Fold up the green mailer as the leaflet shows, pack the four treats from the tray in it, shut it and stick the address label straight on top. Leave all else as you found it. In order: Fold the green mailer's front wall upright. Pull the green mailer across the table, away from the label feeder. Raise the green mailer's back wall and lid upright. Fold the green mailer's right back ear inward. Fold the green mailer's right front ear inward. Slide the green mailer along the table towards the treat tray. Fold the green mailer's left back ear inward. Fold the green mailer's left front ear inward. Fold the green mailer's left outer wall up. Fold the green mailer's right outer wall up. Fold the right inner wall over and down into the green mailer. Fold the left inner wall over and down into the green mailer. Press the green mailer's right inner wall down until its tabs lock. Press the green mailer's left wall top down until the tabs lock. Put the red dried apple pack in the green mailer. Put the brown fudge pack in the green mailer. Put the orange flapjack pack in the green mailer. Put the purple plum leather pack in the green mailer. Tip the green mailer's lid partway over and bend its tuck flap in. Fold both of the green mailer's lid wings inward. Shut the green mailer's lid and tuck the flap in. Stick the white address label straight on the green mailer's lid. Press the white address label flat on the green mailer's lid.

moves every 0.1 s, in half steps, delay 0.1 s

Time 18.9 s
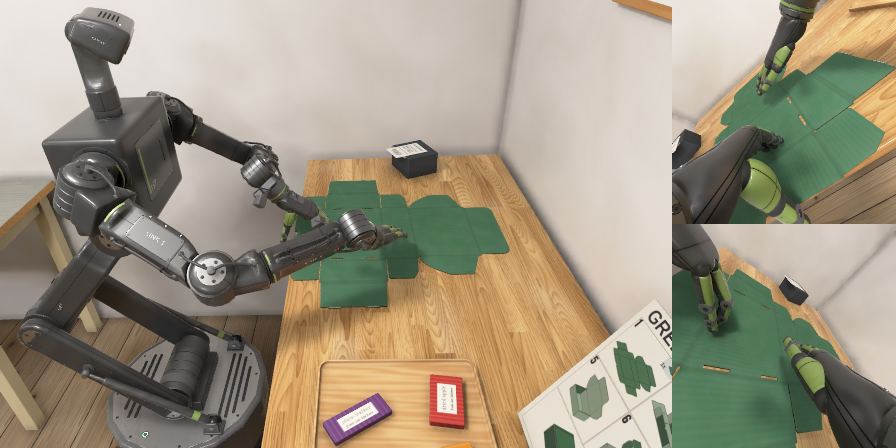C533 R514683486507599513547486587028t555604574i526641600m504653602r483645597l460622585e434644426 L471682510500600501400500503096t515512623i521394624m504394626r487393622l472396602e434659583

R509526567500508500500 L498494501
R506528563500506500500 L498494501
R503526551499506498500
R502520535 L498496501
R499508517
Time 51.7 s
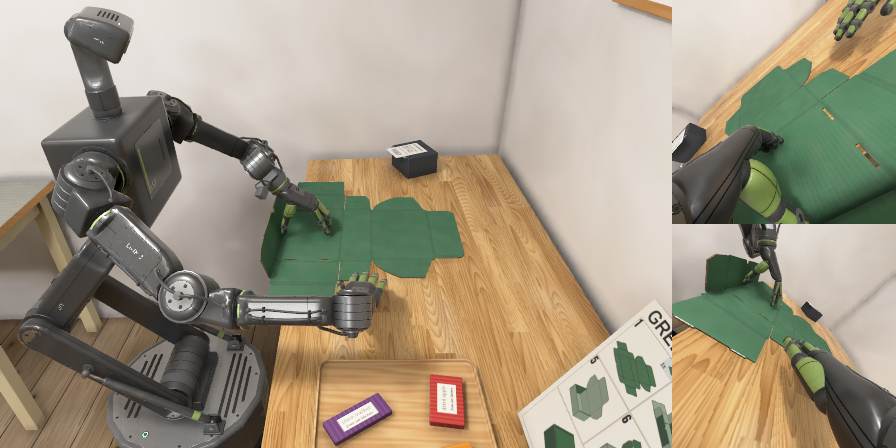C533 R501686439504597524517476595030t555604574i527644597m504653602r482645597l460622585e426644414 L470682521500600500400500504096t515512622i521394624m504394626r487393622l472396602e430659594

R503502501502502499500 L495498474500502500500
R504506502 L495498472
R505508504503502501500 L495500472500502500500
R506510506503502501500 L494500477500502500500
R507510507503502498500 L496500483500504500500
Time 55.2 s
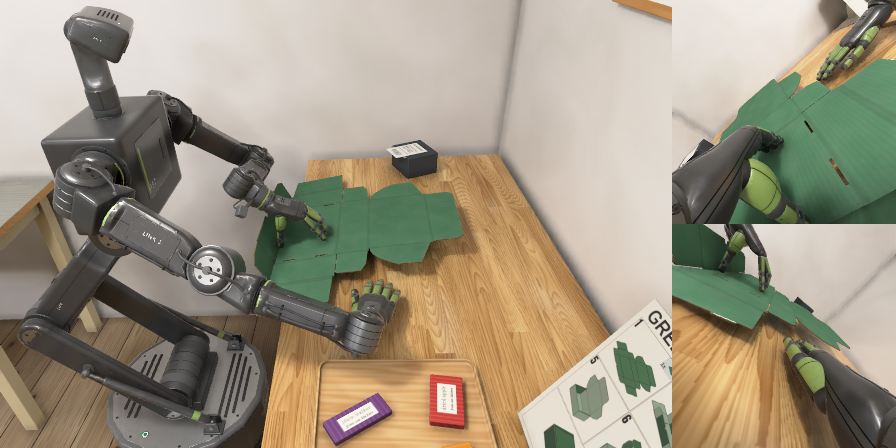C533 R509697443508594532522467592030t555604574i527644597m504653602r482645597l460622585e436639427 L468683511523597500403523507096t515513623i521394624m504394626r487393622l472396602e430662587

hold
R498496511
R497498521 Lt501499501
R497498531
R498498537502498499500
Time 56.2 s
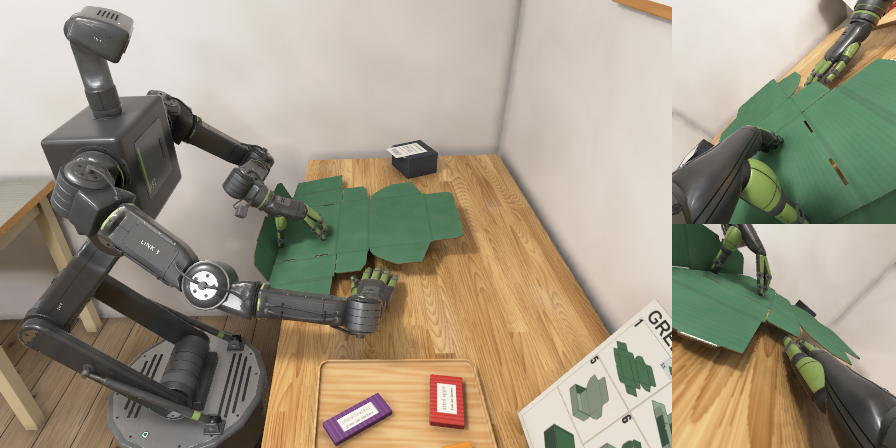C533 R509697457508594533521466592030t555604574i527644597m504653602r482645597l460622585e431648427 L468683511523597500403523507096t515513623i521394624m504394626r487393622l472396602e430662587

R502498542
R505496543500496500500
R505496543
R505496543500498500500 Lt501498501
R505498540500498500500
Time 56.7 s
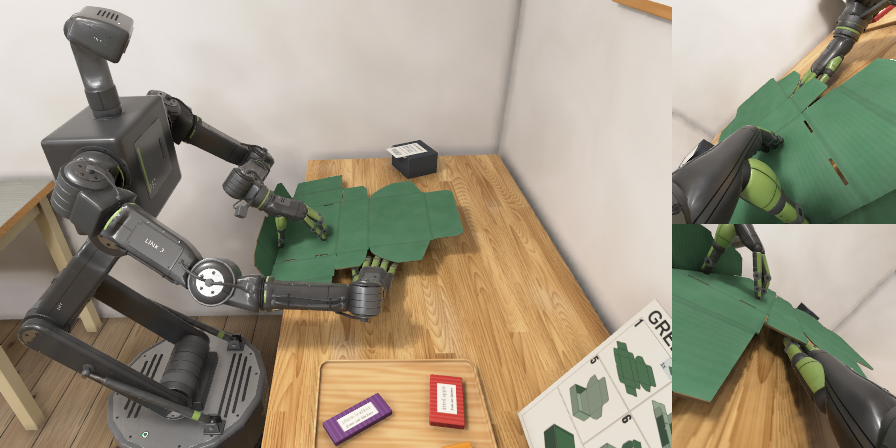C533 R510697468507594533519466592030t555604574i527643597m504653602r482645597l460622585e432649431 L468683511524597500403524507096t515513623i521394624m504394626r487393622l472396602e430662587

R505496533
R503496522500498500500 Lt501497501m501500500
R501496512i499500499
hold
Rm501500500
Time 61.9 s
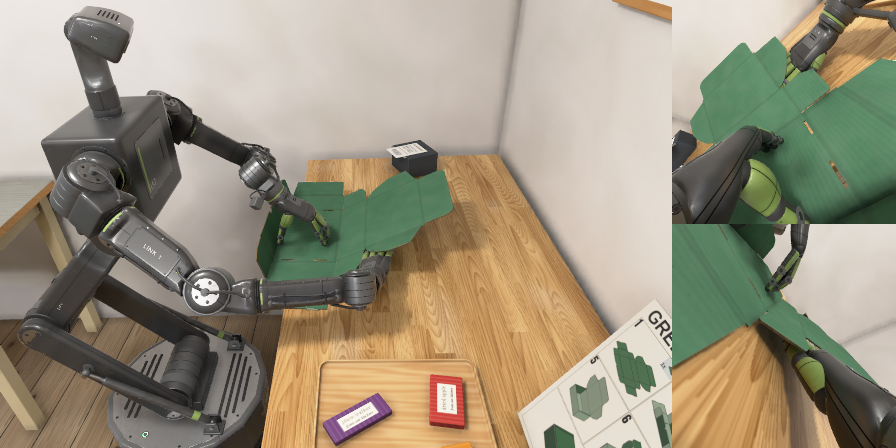C533 R518695474541586531497467594029t555604574i527642598m504653602r482645597l460622585e429655431 L468683510499600500400499506096t515512623i521394624m504394625r487393622l472396602e432660584

Ri500501499m500502498
Rm500501498 L498506501
Rm500502497
Rm500500499
hold
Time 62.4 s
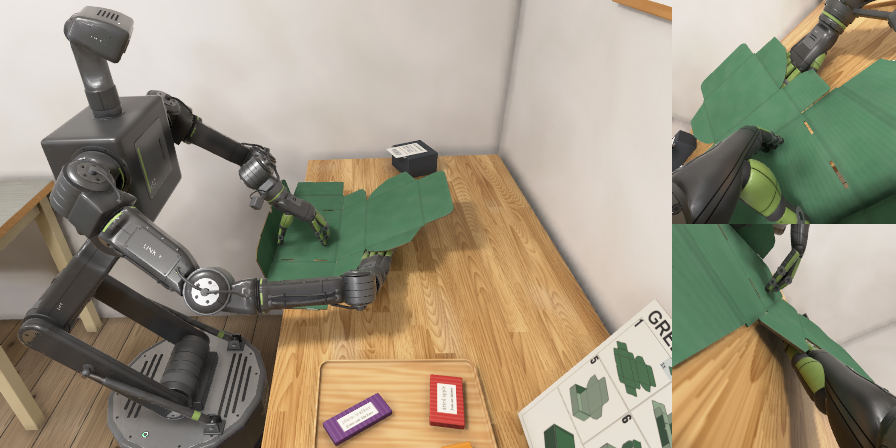C533 R518695474541586531497467594030t555604574i526643597m504654602r482645597l460622585e429655431 L468683510499600500400499506096t515512623i521394624m504394625r487393622l472396602e432660584

Rm500501499
Lm501500500
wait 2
R500494500499498496500
R502492499499496491500m501501499
R503490501498492487500m501501499
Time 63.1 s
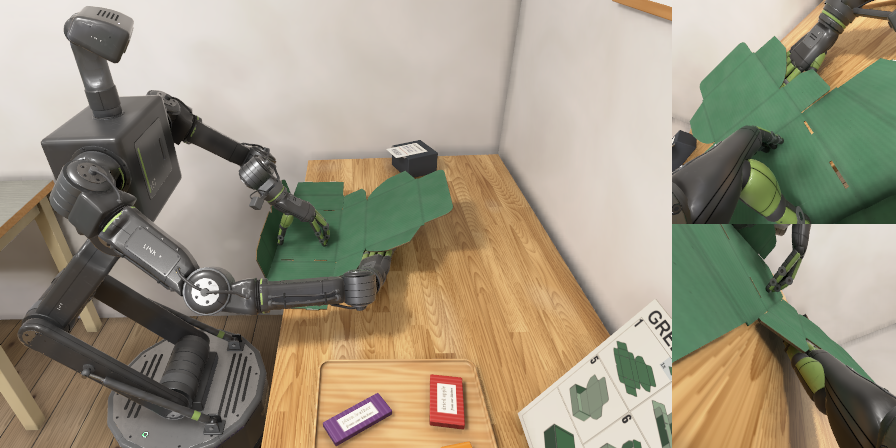C533 R518694474542585532496467594030t555604574i526643597m504654601r482645597l460622585e429655431 L468684510499600500400499506096t515512623i521394624m504394625r487393622l472396602e432660584

R503488501499490484500
R503486501498490482500 L498508501m501499501
R500486500498492482500r500500501
R498486501499492481500
R498488501499490481500m500500499
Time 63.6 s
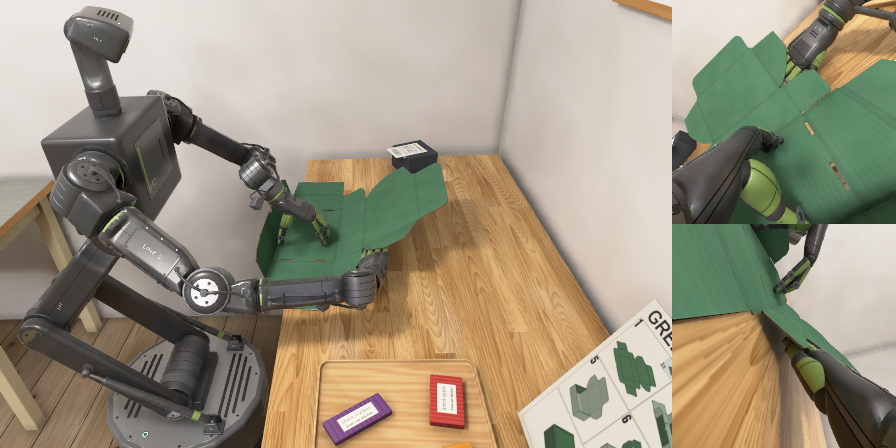C533 R520691474552578534484470594030t555604574i526643597m505654602r482645597l460622585e429655431 L469684510500600500400500506096t515512623i521394624m505395625r487393622l472396602e432660584

R497486502498488482500m500500499 Lm500498501
R496486501498488482500i501500500r500500499
R494484502499488481500 Lm500497501
R492484503501488483500m501502498r500500499
R490482507502486484500m501503497
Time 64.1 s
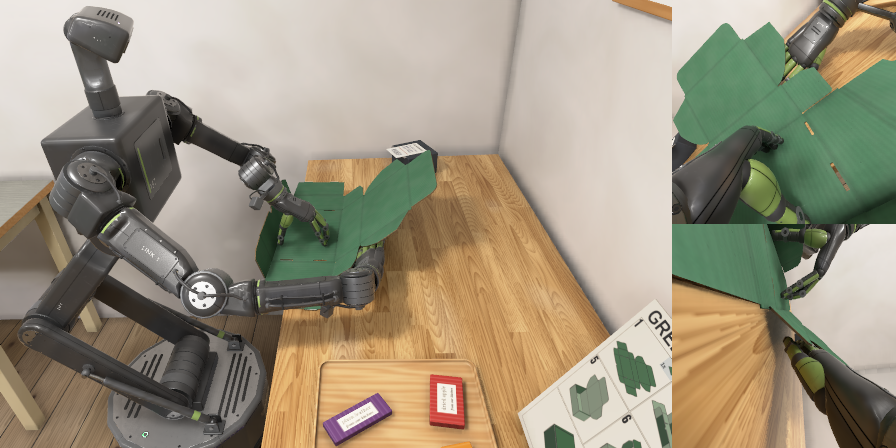C533 R521688475561570539471475592029t555604574i527643597m504652603r482645597l460622585e428656430 L469683510500600500400500506096t515512623i521394624m504395626r487393622l472396602e432660584

R488482508502484484500i501501499m501502498 Lm500496500
R489482509502486484500m502502497
R488482508501488483500
R487482506499490481500
R489482505497492481500m502502498 Lm500495499
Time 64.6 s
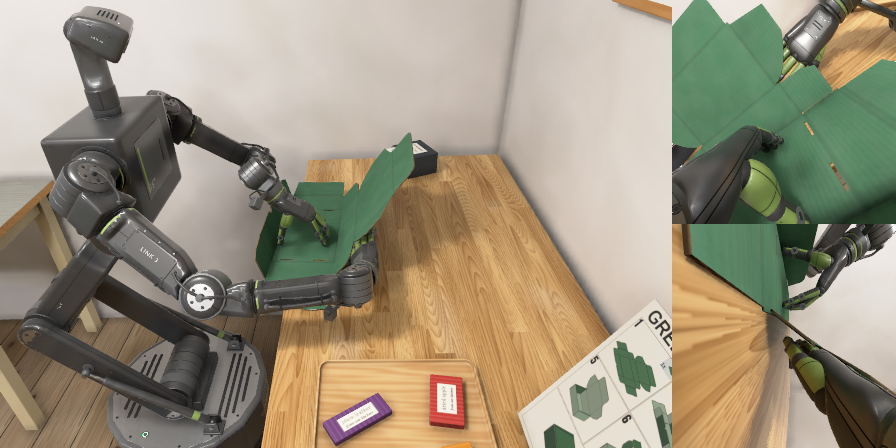C533 R519683476565560546457479588030t555604574i527644596m504653602r482645597l460622585e427656430 L468683510500600500400500507096t515512623i521394624m504395626r487393622l472396602e432660584

R491484504497492481500i499499500m502503498
R491486504497492481500i499500500m502502499
R488484503497492481500m501502498
R488484503498492482500i500501500m501500499r500499501
R491488501499494484500m500498502 Lm500495500
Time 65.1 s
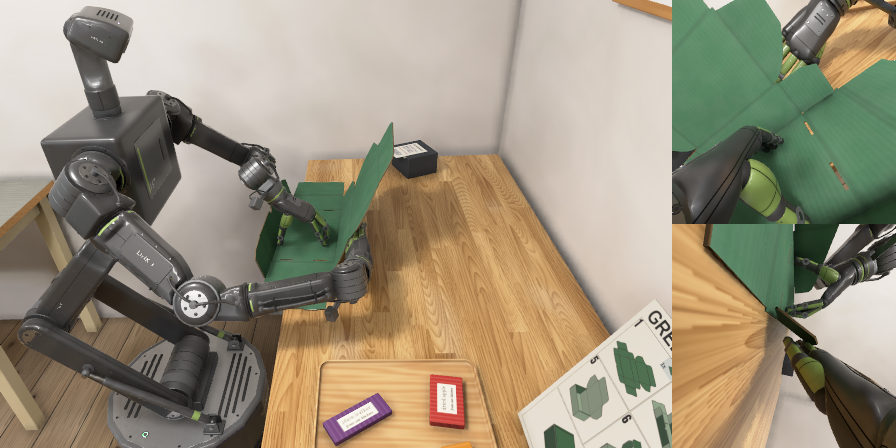C533 R517678477572549549449489585031t555604574i526644597m505655601r482644598l460622585e424658428 L468684510500600500400500507096t515512623i521394624m504394625r487393622l472396602e432660584

R493492500499496488500i501500499m499500499r501500500
Ri500499500m499500500
Rm499499500
Ri500499500r501502498
Ri500499500
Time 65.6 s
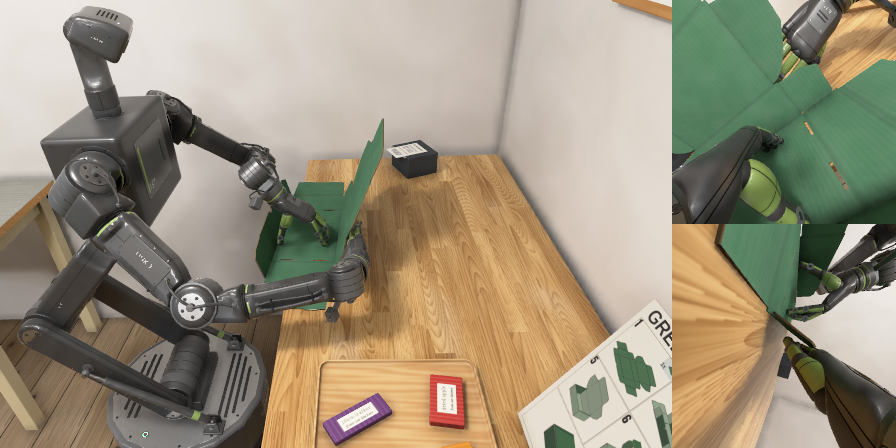C533 R517677477574545551447493584026t555604574i526641600m505649607r482642600l460622585e423659427 L468684510500600500400500507096t515512623i521394624m504394625r487393622l472396602e432660584

Ri501503496m500505493r501503498 Lm500495500
Rr501503497
Rr501503497
Rr501503496
Ri500503496
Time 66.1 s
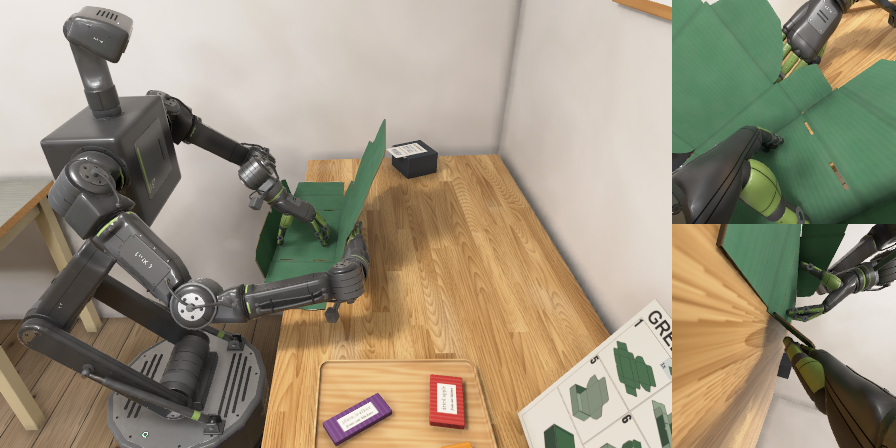C533 R517677477574545551447492584027t555604574i527640601m505650606r482645598l460622585e423659427 L468684510500600500400500507096t515512623i521394624m504394625r487393622l472396602e432660584

hold
Rm500499500
Rm500503496
R498498501499500498500
Rr500503496
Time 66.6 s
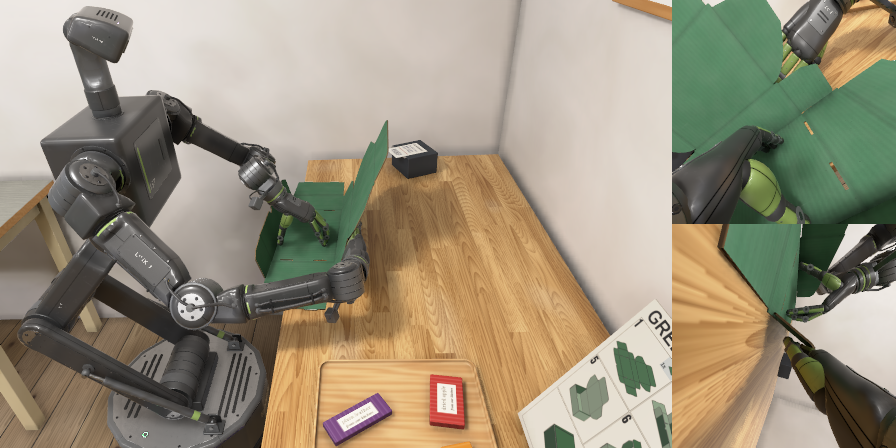C533 R516677477573545551446492584026t555604574i526641601m505649608r483645598l460622585e423660427 L468684510500600500400500507096t515512623i521394624m504393625r487393622l472396602e432660584

hold
Rr500503495
Lm500496501
Rr500503495l500500501
Rr500503495
Rr500503494
Rr499503494l500500499
Rr499504493l500500499 Lm500496499
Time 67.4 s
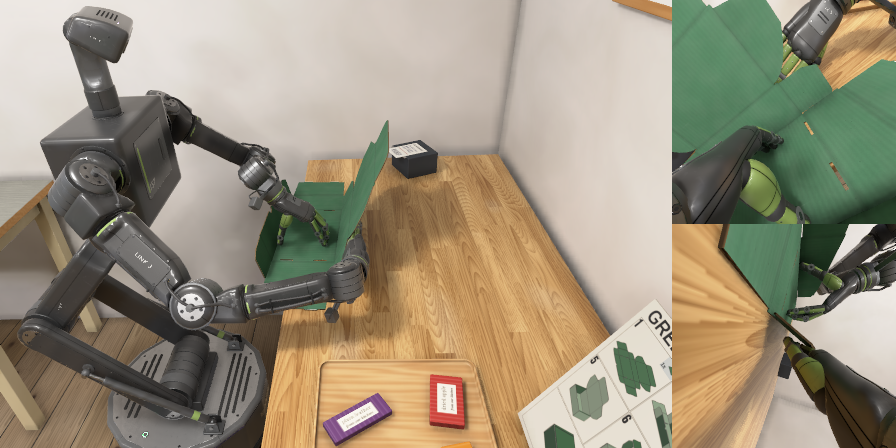C533 R517677477574545551447493584027t555604574i526641601m505650606r483645598l460623586e423660427 L468683510500600500400500507096t515512623i521394624m504394626r487393622l472396602e432660584

Rr499504492
Ri500499500r499505491
Ri500503496r499505490
Rr500503494
hold
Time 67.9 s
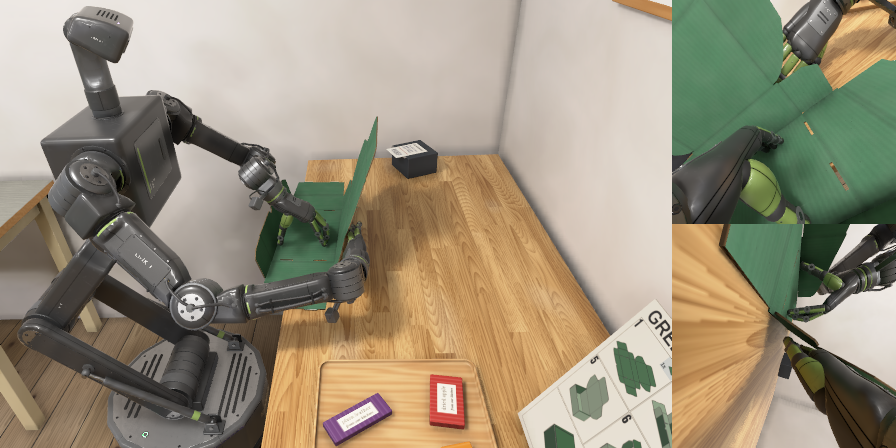C533 R517677477574545550447493584026t555604574i526639603m505650606r482648592l460622585e423660427 L468684510500600500400500507096t515512623i521394624m504394625r487393622l472396602e432660584

R496496501r500501499
R494492502501498494500 Lm500496500
R489488502501498490500i500499500r499500500
R484486506498498487500i501503496r499500500e483508485
R481484508498498482500r500500501
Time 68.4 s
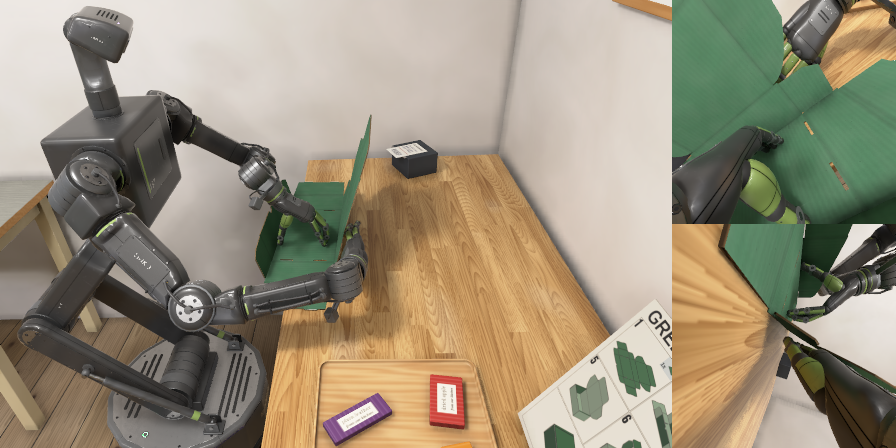C533 R516676478575542551446495584026t555604574i526640601m505650606r482648592l460622585e422661426 L468684510500600500400500507096t515512623i521394624m504393625r487393622l472396602e432660584

R481484508498498482500r500500501
R481484511498498482500r501500501
R481486511496496483500i500499500
R481488511494496484500i500503496r501500500
R481488511494498487500r501500500
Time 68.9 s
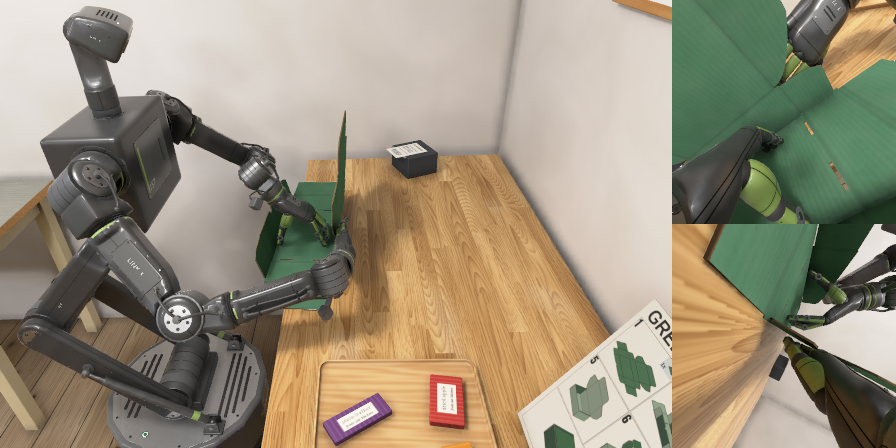C533 R511672479580532551445505583027t555604574i527640601m505650606r482646595l460622585e416664423 L468684510500600500400500507096t515512623i521394624m504393625r487393622l472396602e432660584

R480488513494498487500
R478488514492496491500r501503498
R479488512490496492500t499501500m500499500r500502498
R479488512488496496500t499501500i500504494m500503496r501500500
R477490513487494499500t499501499i500505493r500499500
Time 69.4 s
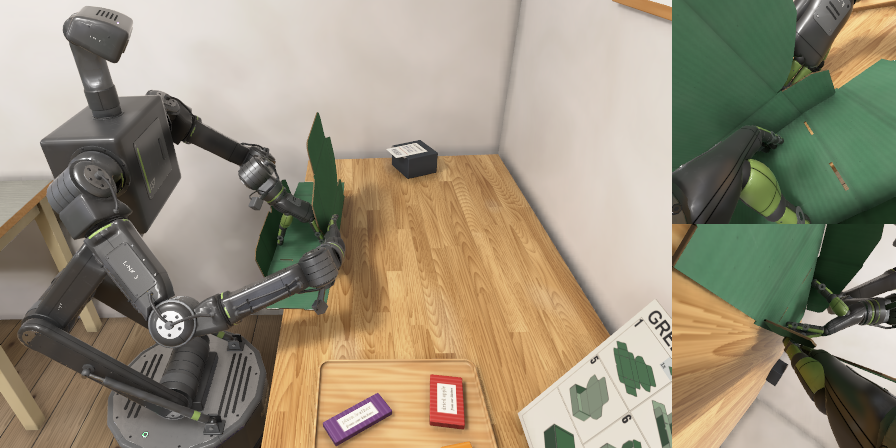C533 R507669482582527551444516581026t556603575i526639602m505650607r483648594l460622585e413665421 L468684510500600500400500507096t515512623i521394624m504393625r487393622l472396602e432660584

R482492512488494501500t500501499i501506491
R487494509491496501500t501500499i501507490r499501498 L497506502m500500501
R491498504496498501500t500500499i501507489m500504494 Lm500501501
R492500503t501500500i501508488m500505493r499501498 Lm500502501
Rt499500500i502508488m500505493
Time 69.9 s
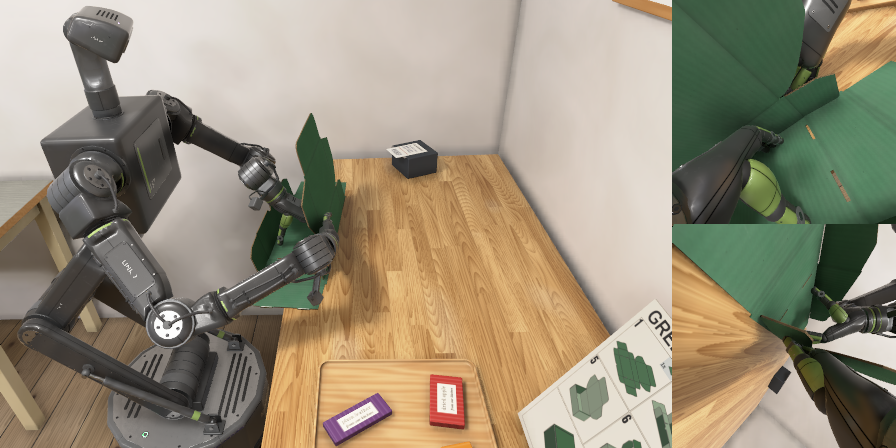C533 R504667483581530550442524578025t556604574i526638603m504649607r483643600l460622585e413664419 L468684510500600500400500507096t515512623i521394624m504390625r487393622l472396602e432660584

Ri503508489m500500499 Lm501502501
Ri503508490 Lm501502500
Ri503509489m500499500 Lm501502500
Ri503509489m500505494
R494502499501500502500i503508489 Lm501502500
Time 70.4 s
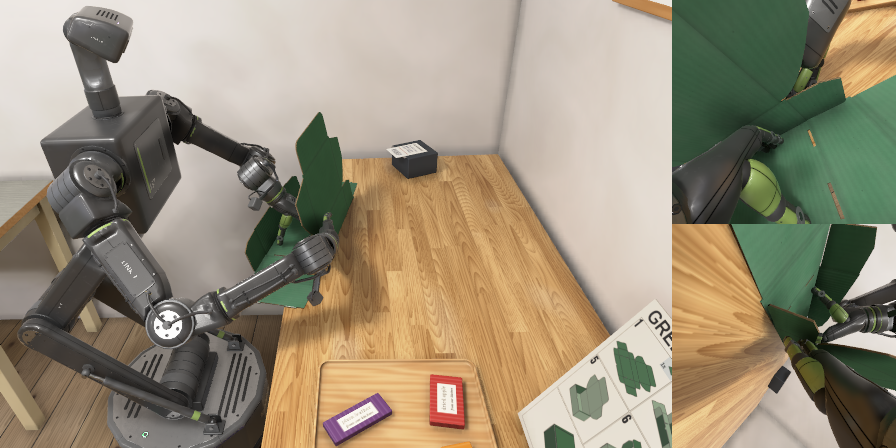C533 R504667483581530551442524578026t555604574i526642597m504648609r482642601l460622585e413664419 L468684510500600500400500507096t515512623i521394624m504393625r487393622l472396602e432661584

R497504492507504503500
R502508484512510504500i502504495
R505512479517514503500i502503497
R509514477516514506500i502502499m500499500 Lm500500501
R513514479512512511500i501500501
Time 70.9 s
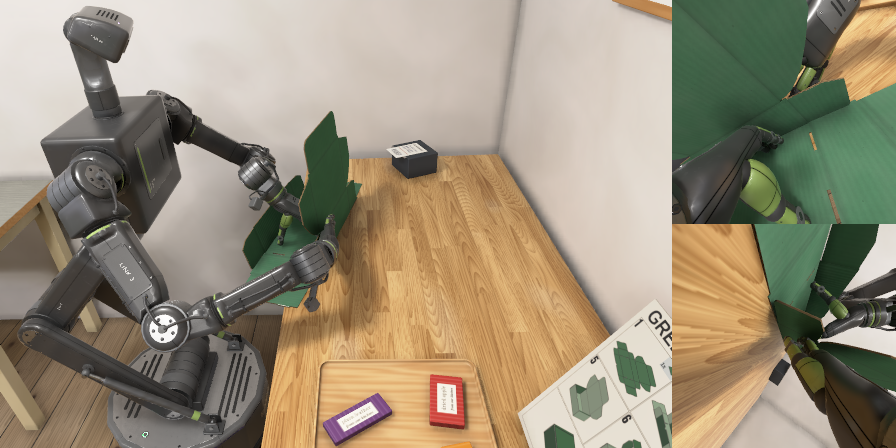C533 R505669480584528547448516584030t555604574i527647591m504651606r482642601l460622585e410666419 L468684510500600500400500507096t515512623i521394624m504395625r487393622l472396602e432660584

R519510482508508516500i501499501m500499500
R522510486502502521500i500499501m500506493
R525510488498498526500i499500501
R529512490496498527500i499500501 Lm500499501
R532512490496500527500i498498503l500499501
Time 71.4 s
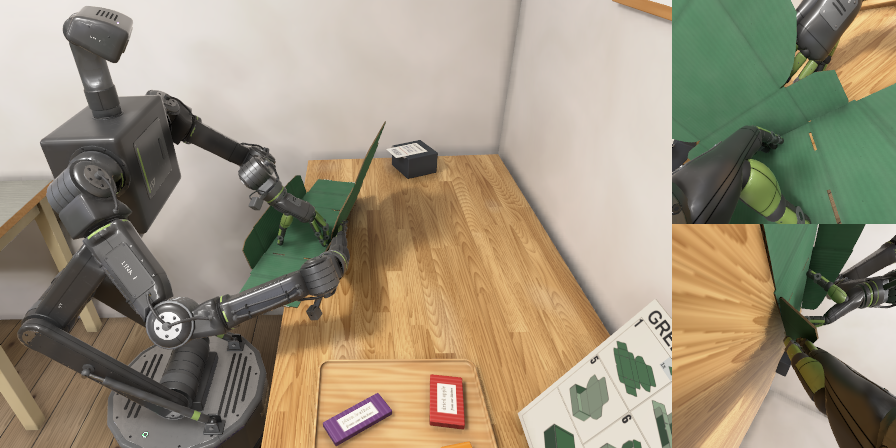C533 R510673475581539544451503587029t555604574i529646593m504650607r482642601l460622585e414664420 L468684510500600500400500507096t515512623i521394624m504395625r487393622l472396602e432660584

R536512493496500527500m500499500l500501500
R534510497498498523500i499498502
R526508499498500518500
R514504500m500505493 Lm500498501
R504500499498500504500l500499500
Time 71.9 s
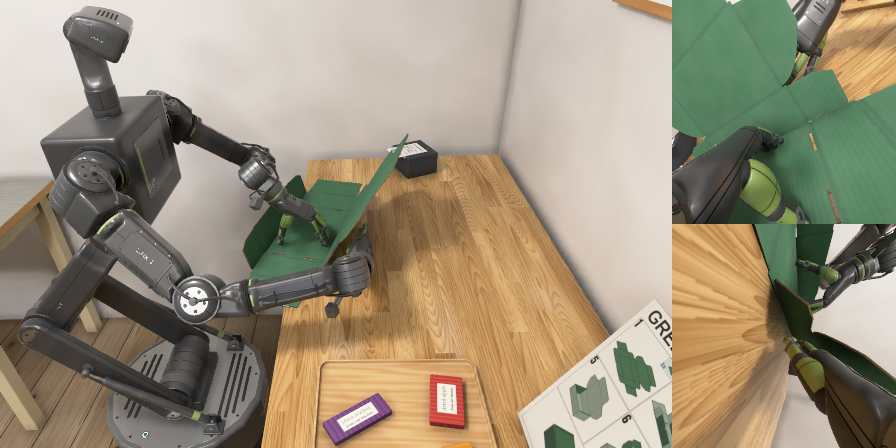C533 R519677474570557544450494587026t555604574i527643597m504647609r482642601l460624585e426655426 L468684510500600500400500507096t515512623i521394624m504395625r487393622l472396602e432660584

hold
hold
Lm500497500
Rm500499500
Rm500503496
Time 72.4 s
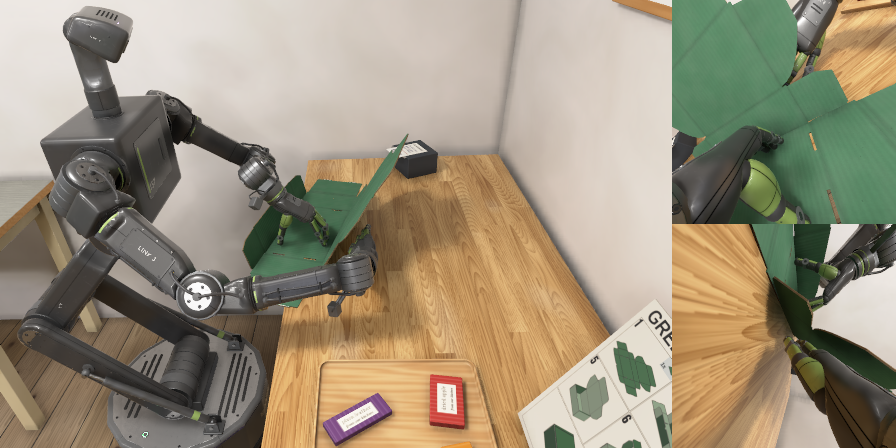C533 R519678474569558543450494587028t555604574i527643597m504650606r482642601l460623585e428654427 L468683510500600500400500507096t515512623i521394624m504394626r487393622l472396602e432660584

hold
hold
hold
L499502503m500497500
L498496501e507492500
L499492498501502504500
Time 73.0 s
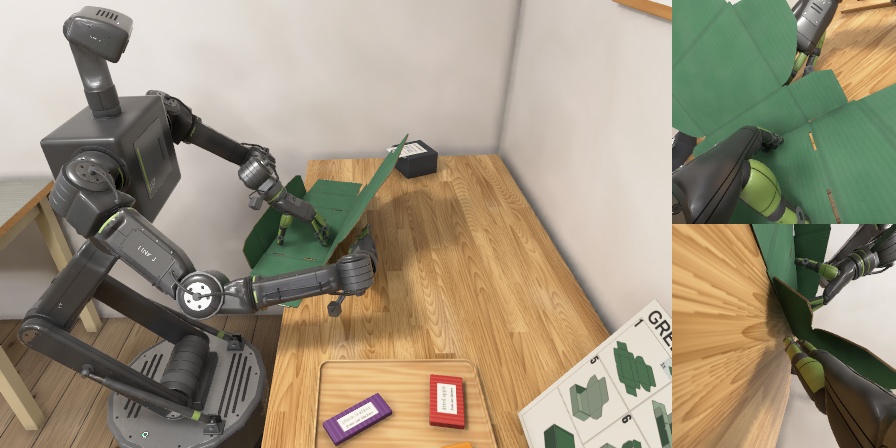C533 R519678473569558543450494587028t555604574i527643597m504650606r482642601l460623585e428654427 L468683510499600500400499507096t515512623i521394624m504394626r487393622l472396602e432660584

R498496501 L497492492500504500500
L495494482499506498500m500501500
L495496472501508497500m500502500
L497498471501506497500
L497498471499506498500
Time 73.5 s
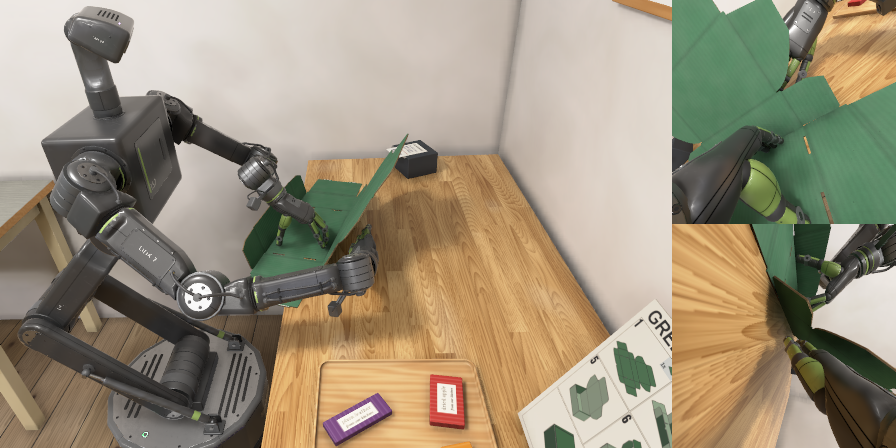C533 R519678473569558543450494587028t555604574i527643597m504650606r482642601l460623585e428654427 L468683506499600501401499511096t515512623i521394624m504392626r487393622l472396602e434659581

L501498473
L505496475
L508496480
L512498485
L516498492
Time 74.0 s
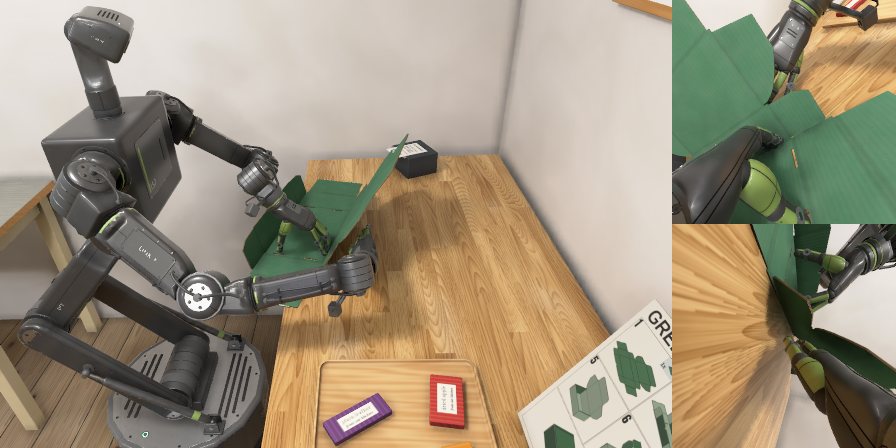C533 R520678473569558543450494587028t555604574i527643597m504650606r482642601l460623585e428654427 L469682499500600500401500513096t515512623i521395624m504393626r487393622l472396602e435659575

L519498497
L522498497
L523498499
L522498500
L516498502
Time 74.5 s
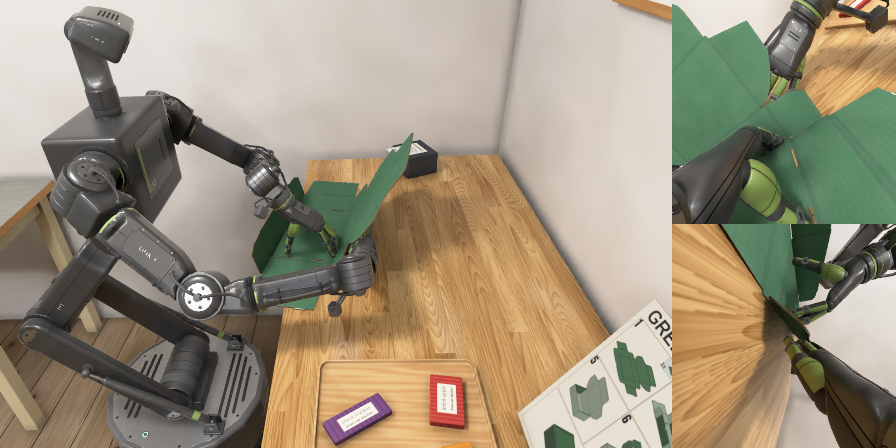C533 R520678473569558543450494587028t555604574i527643597m504650606r482642601l460623585e428654427 L475682497500600500401500513096t515512623i521395624m504393626r487393622l472396602e436657573

hold
L501500502
Li500498499
hold
Li500497499
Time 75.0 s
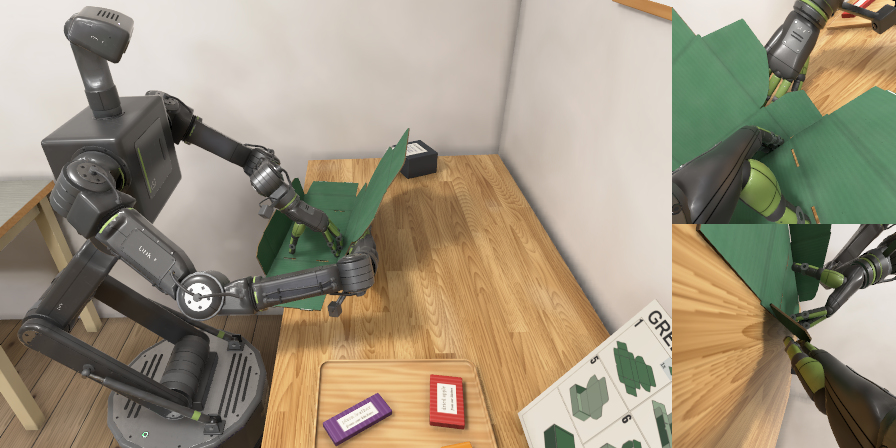C533 R520678473569558543450494587028t555604574i527643597m504650606r482642601l460623585e428654427 L477682497500600500401500513096t515512623i521396625m504394626r487393622l472396602e437657573

L498498501i500497499m500500499
Li500498499m500499499
L497498502t500494502i500505501m500505500r500505500l500503502
L489496509500504500500m500506500
L481494515500508500500t500485501i500514500m500513500r500512500l500509504
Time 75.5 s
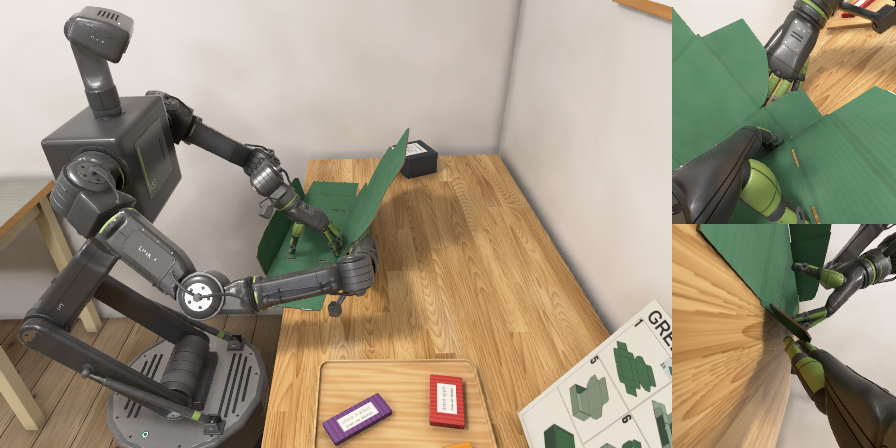C533 R520678473569558543450494587028t555604574i527643597m504650606r482642601l460623585e428654427 L477682497500600500401500513096t515511623i521396625m504394625r487394622l472396602e437657573

L471492517499508498500t499487500i500512500m500512500r500512500l501509504
L465494516t499490499i500510499m500512500r500512500l501508504e496502522
L464496515499502496500t500490500i500512500m500512500r500512500l500509503
L466496513499502496500t500486500i500513500m500512500r500512500l500517502
L470498508t500486500i500513500m500512500r500512500l500513501
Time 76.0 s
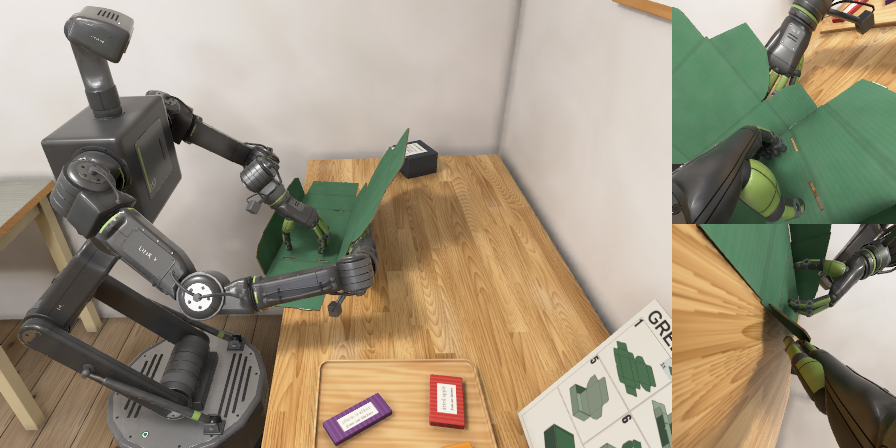C533 R519678473569558543450494587028t555604574i527643597m504650606r482642601l460623585e427654427 L470681501502600500402502518066t515494624i521414625m504413625r488412622l473408608e435658578

L478498507499502498500t500496500i500505500m500505500r500505500l500500499
L486500504t500498500i500505500m500505500r500505500l500500499
Lt500498500i500504500m500505500r500505500l500503500
Li500505500l500504500
Rm500499500 L498498501t500496500i500504500m500505500r500505500l500504500
